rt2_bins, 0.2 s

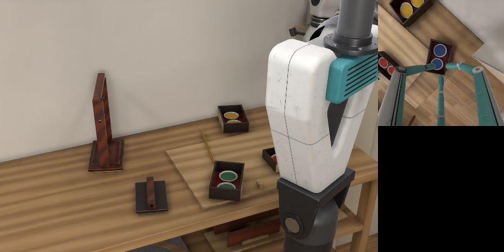R 428 -650 129, 0 18 -98, -23 -96 -17, 31, tips 0 -22 199, 19 11 199, -19 11 199. Base. Camera -394 725 878, 61 -61 -50, -71 -70 -1

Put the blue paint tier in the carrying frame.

0 132 118 121 129 124 155 226 128 133 126 121 125 127 135 125 127 128 128 128
